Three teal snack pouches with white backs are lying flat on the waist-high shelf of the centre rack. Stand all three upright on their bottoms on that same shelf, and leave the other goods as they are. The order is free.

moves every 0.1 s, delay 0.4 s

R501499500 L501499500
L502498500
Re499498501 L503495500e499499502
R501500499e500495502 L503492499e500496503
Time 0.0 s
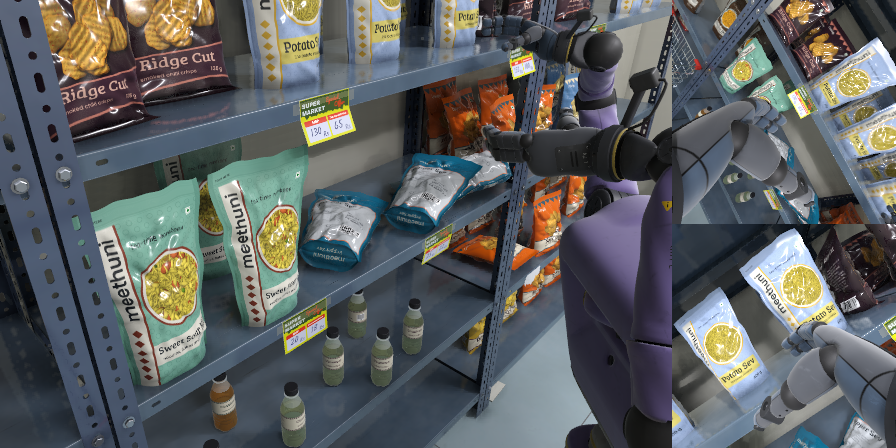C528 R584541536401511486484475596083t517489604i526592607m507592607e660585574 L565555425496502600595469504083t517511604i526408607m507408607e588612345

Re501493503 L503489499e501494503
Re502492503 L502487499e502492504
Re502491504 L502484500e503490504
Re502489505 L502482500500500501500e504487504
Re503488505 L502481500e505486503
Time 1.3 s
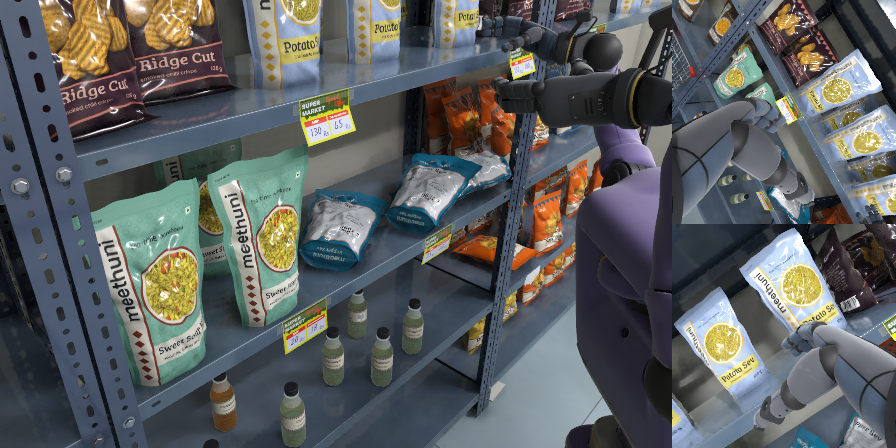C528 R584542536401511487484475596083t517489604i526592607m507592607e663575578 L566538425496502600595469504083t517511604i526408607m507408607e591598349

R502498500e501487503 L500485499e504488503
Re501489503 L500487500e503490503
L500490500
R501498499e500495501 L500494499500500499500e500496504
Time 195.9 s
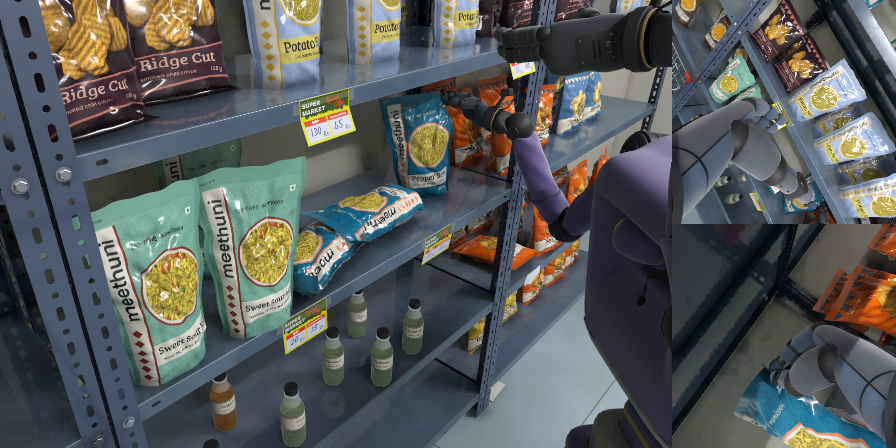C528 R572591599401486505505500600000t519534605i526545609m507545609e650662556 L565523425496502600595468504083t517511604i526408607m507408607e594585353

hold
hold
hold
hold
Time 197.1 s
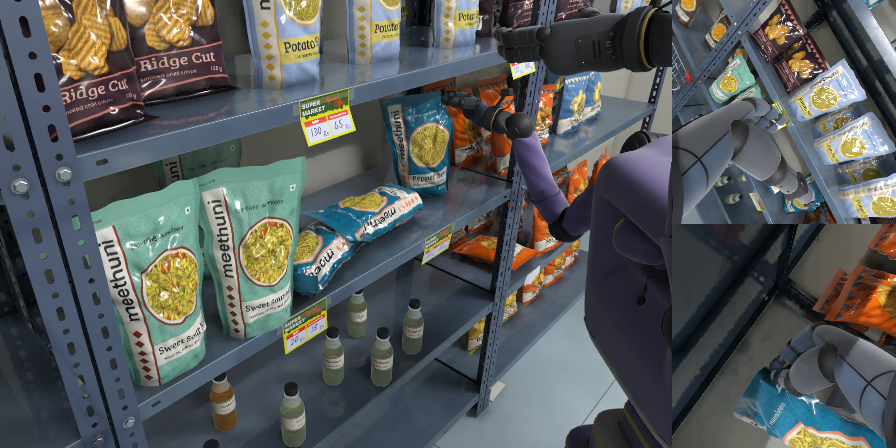C528 R572591599401486505505500600000t519535605i526545609m507545609e650662556 L565523425496502600595468504083t517511604i526408607m507408607e594585353

hold
hold
Rt501519491i500473483
hold
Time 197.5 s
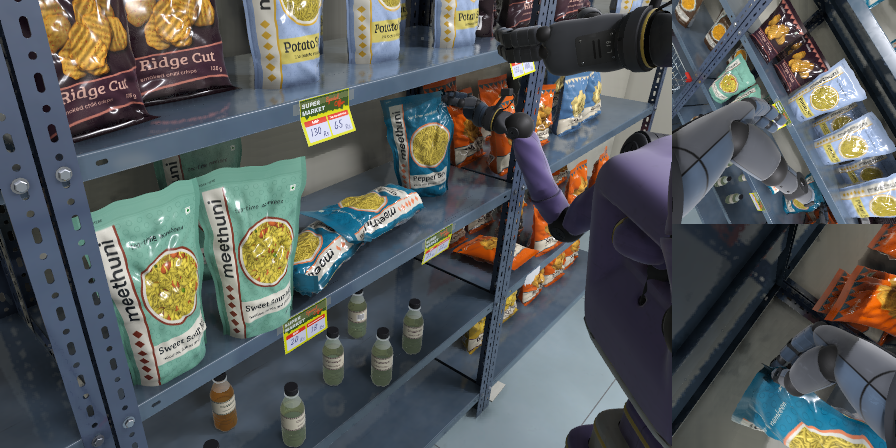C528 R572591599401486505505500600000t520537604i526547610m507547610e650662556 L565523425496502600595468504083t517511604i526408607m507408607e594585353

hold
Rt502517492
hold
hold
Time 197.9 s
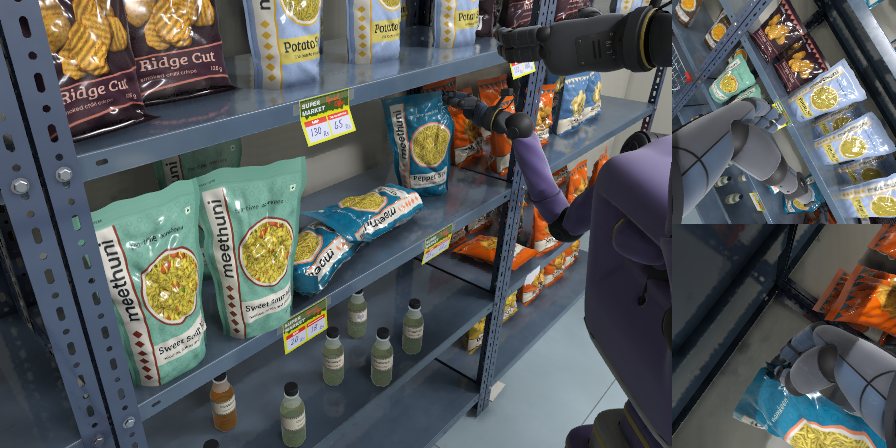C528 R572591599401486505505500600000t518541602i526550611m507550611e650662556 L565523425496502600595468504083t517511604i526408607m507408607e594585353

hold
hold
hold
hold
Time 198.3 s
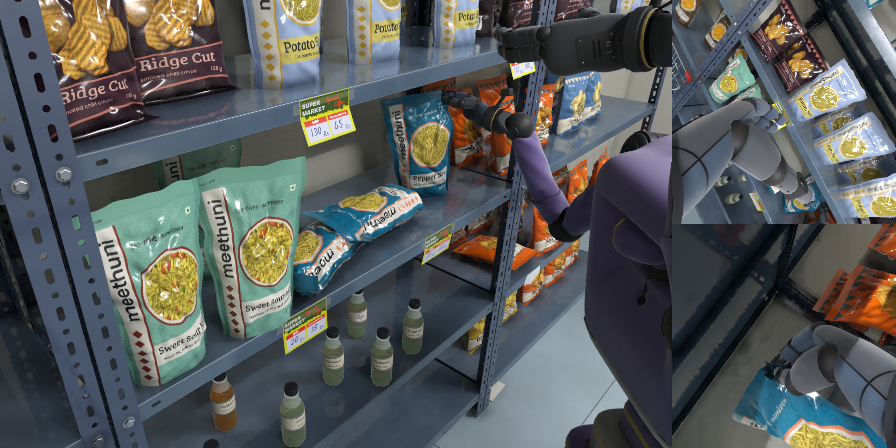C528 R572591599401486505505500600000t519539603i526549611m507549611e650662556 L565523425496502600595468504083t517511604i526408607m507408607e594585353

hold
Rt501522489
hold
hold
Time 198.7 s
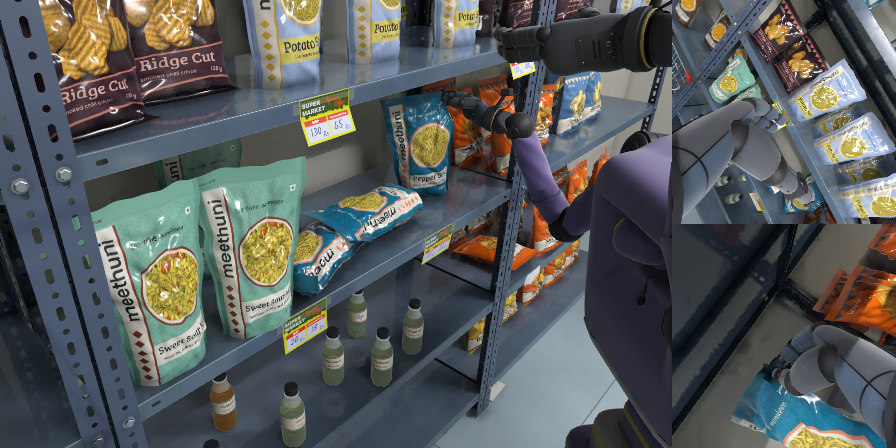C528 R572591599401486505505500600000t519537604i526548610m507548610e650662556 L565523425496502600595468504083t517511604i526408607m507408607e594585353

Ri500476485
hold
hold
hold
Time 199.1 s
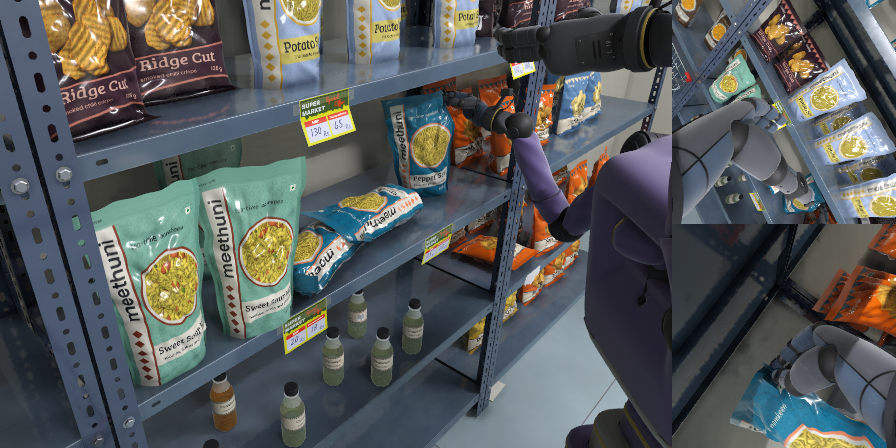C528 R572591599401486505505500600000t519536604i526546609m507546609e650662556 L565523425496502600595468504083t517511604i526408607m507408607e594585353

hold
hold
hold
hold
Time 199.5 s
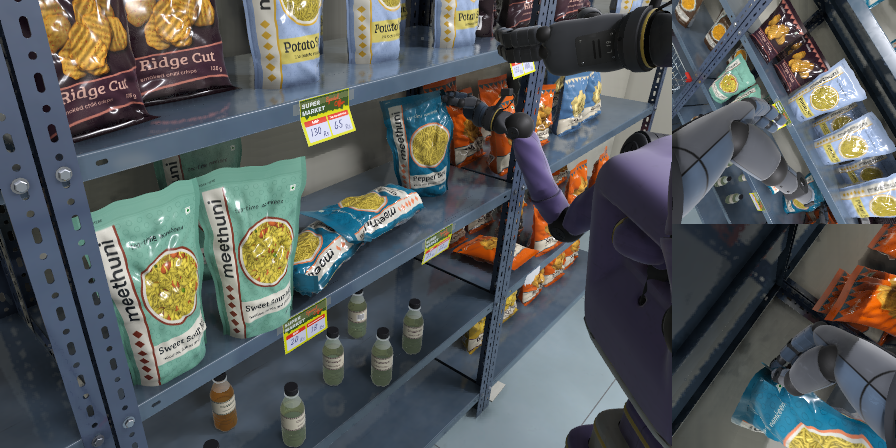C528 R572591599401486505505500600000t520536604i526546609m507546609e650662556 L565523425496502600595468504083t517511604i526408607m507408607e594585353

hold
hold
hold
hold
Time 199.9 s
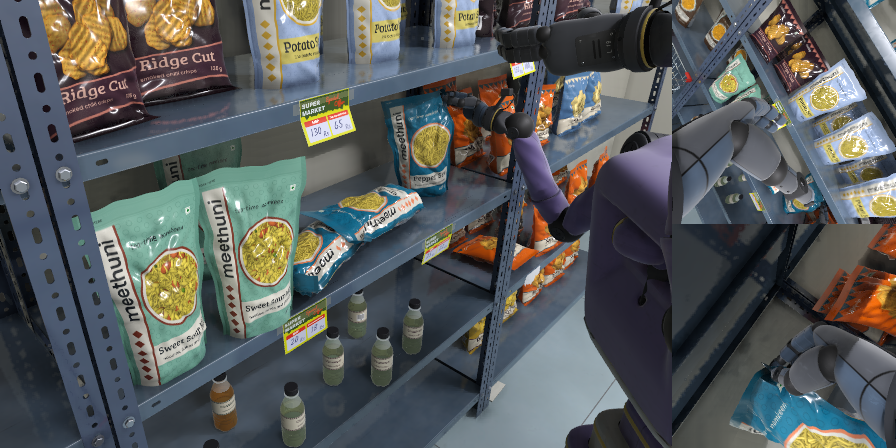C528 R572591599401486505505500600000t521537604i526545609m507545609e650662556 L565523425496502600595468504083t517511604i526408607m507408607e594585353

hold
hold
hold
hold
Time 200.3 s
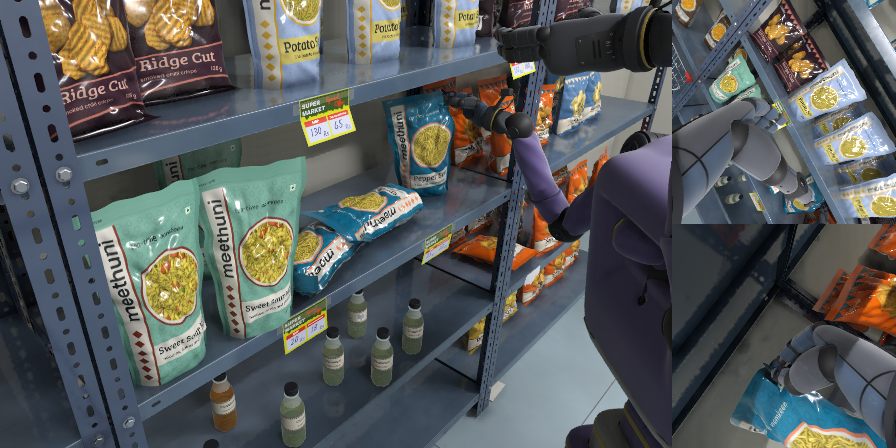C528 R572591599401486505505500600000t521537604i526544609m507544609e650662556 L565523425496502600595468504083t517511604i526408607m507408607e594585353

hold
hold
hold
hold
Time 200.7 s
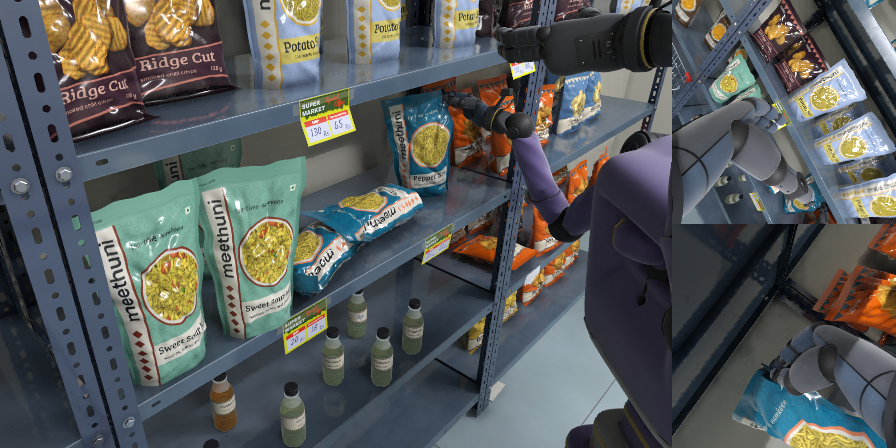C528 R572591599401486505505500600000t520536604i526545609m507545609e650662556 L565523425496502600595468504083t517511604i526408607m507408607e594585353

hold
hold
hold
hold
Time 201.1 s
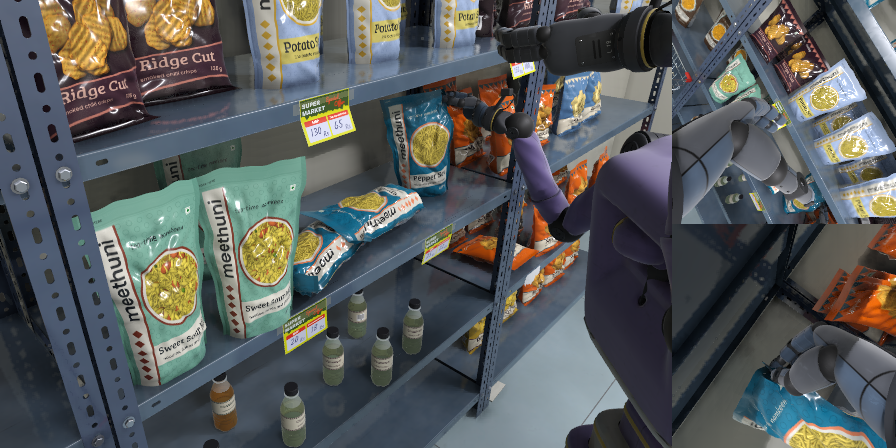C528 R572591599401486505505500600000t520536604i526545609m507545609e650662556 L565523425496502600595468504083t517511604i526408607m507408607e594585353

L502502501499500501500
L503516512496500507500
L503532524493501513500
R501499500 L503540530491501515500
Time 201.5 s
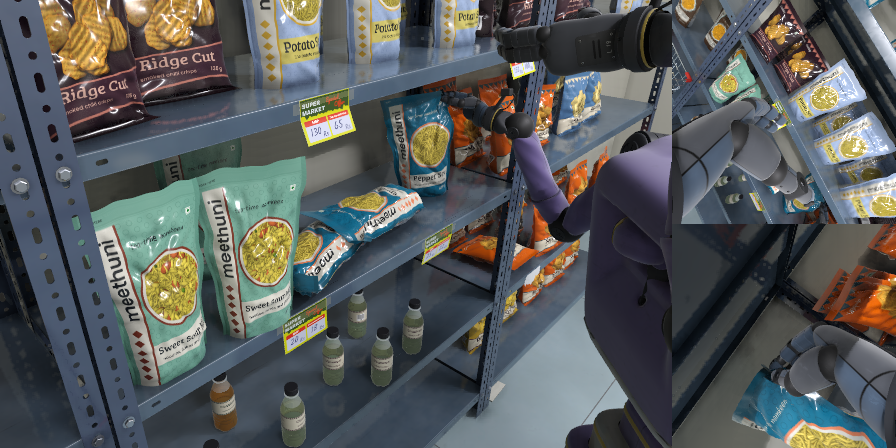C528 R572591599401486505505500600000t520535605i526546609m507546609e650662556 L565523425496502600595468504083t517511604i526408607m507408607e594585353

L504541530490501516500
L504540530490501516500
L504540530491502516500
L504541530491502515500
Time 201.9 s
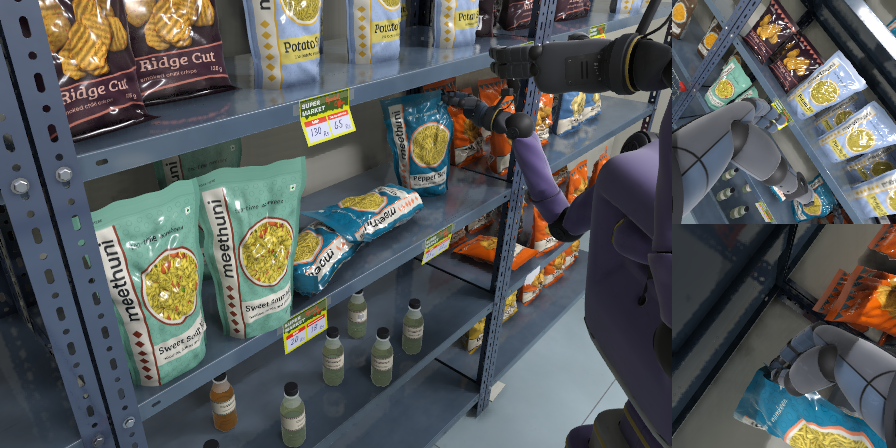C528 R572591599401486505505500600000t520536604i526546609m507546609e650662556 L566533432496509600598481505083t517511604i526408607m507408607e593590353

L504541530491501515500
L504540530490501516500
L505541530490501516500
L504541529491501515500
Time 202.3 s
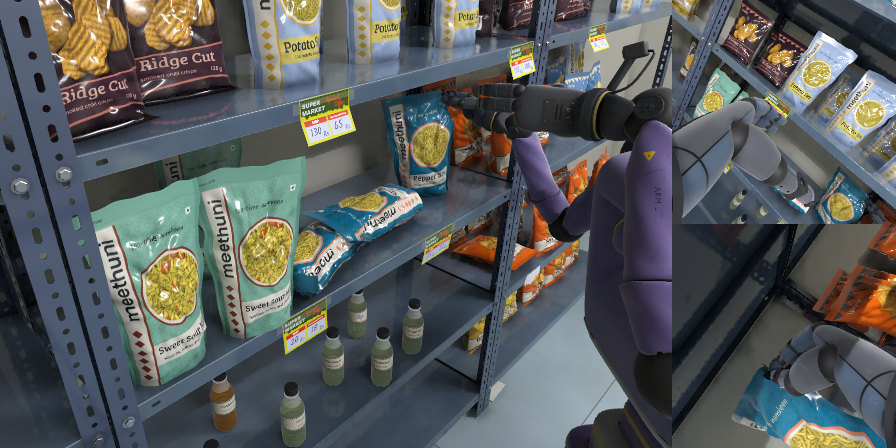C528 R572591599401486505505500600000t520535605i526545609m507545609e650662556 L567552445494522597600506504083t517511604i526408607m507408607e592601355

L504540530491501515500e500520512
L504541530490501515500e501519512
L505541530490502516500e502521515
L504541529491501516500e503522516
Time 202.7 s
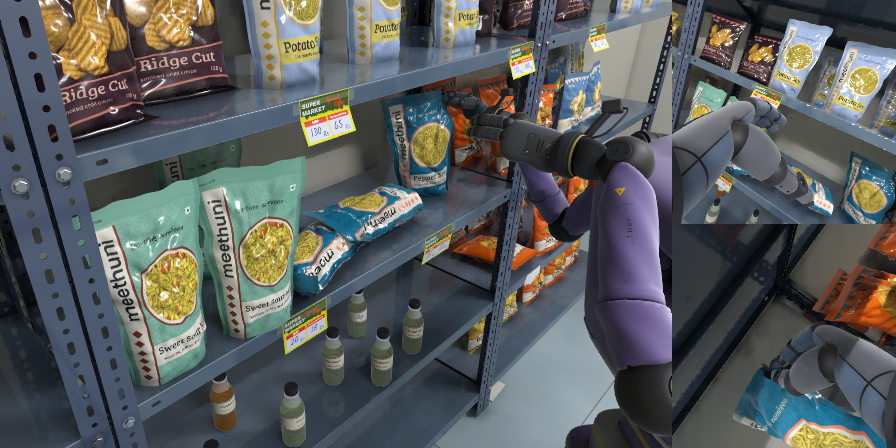C528 R572591599401486505505500600000t520536604i526546609m507546609e650662556 L568571459489534593595530501083t517511604i526408607m507408607e591612360

L504541530491501515500e503521517
L504540529491501515500e503519518
L505541529491501516500e504519519
L504541529491501516500
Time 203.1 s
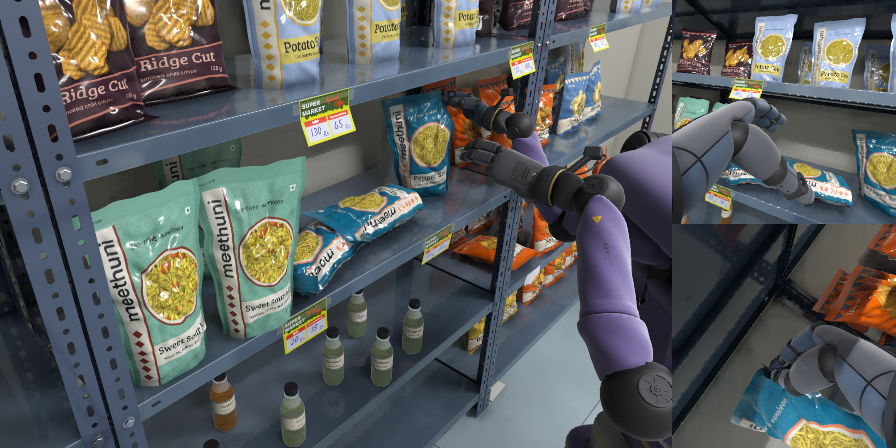C528 R573591599401486505505500600000t520536604i526546610m507546610e650662556 L570589472482543588586551493083t517511604i526408607m507408607e592620366

L504541530490501515500
L505541530490501515500
L505541530491502516500e508515522
L504541529491502516500e508513523
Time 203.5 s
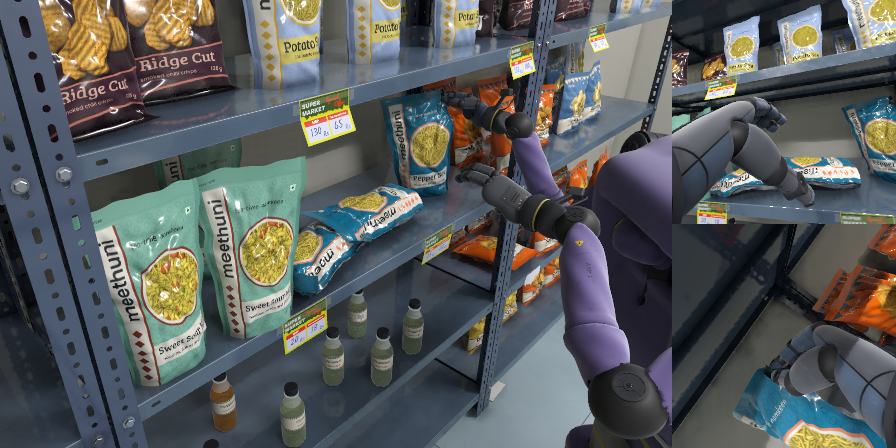C528 R572591599401486505505500600000t519535605i526546609m507546609e650662556 L571608486472549582571568483083t517511604i526408607m507408607e593629374

L504541529491501515500e509514525
L505542529491501515500e511515527
L505538528491501514500e512513526
L503523517494501509500e508507517
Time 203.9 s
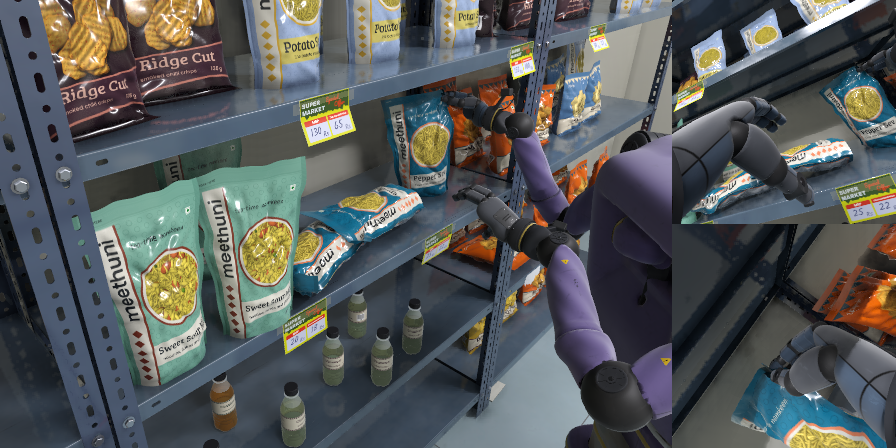C528 R573591599401486505505500600000t520535605i526546609m507546609e650662556 L572626499461553576553580471083t517511604i526408607m507408607e596637384

Le502502506
hold
L501498498
hold
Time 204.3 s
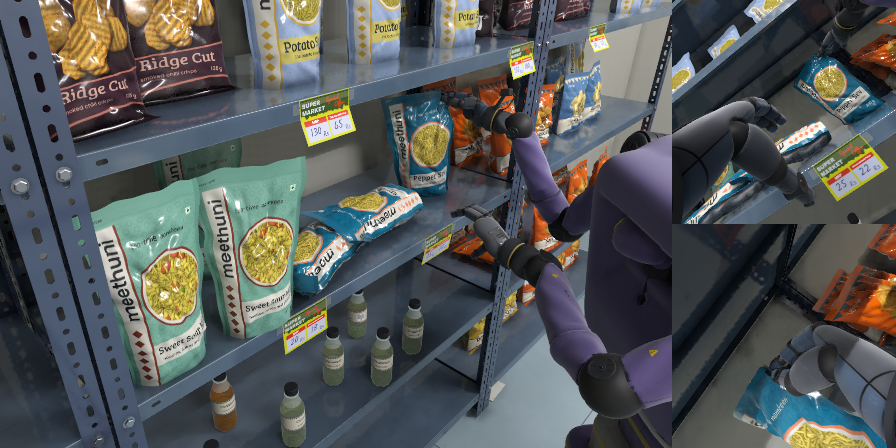C528 R572591599401486505505501600000t519537604i526546610m507546610e650662556 L573644512451553569535585460083t517511604i526408607m507408607e601643395

hold
L501497498
L502497498
hold
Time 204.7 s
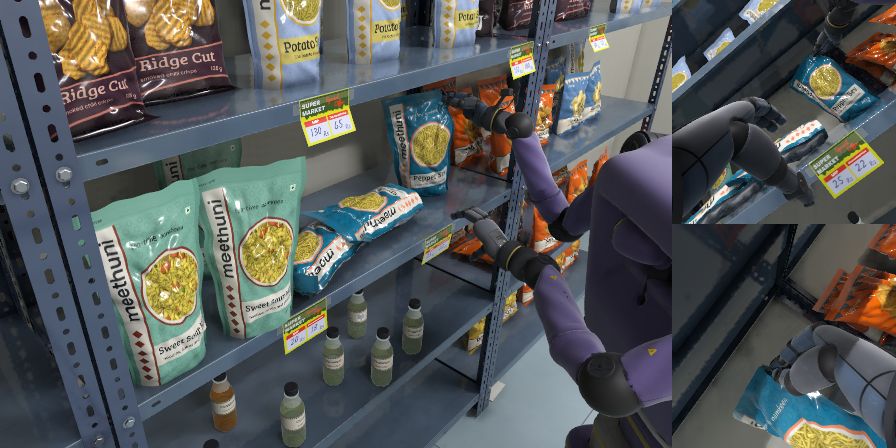C528 R572591599401486505505500600000t519537604i526546609m507546609e650662556 L573645512450553569534585459083t517511604i526408607m507408607e602644396

L501498499
L501498499
hold
hold
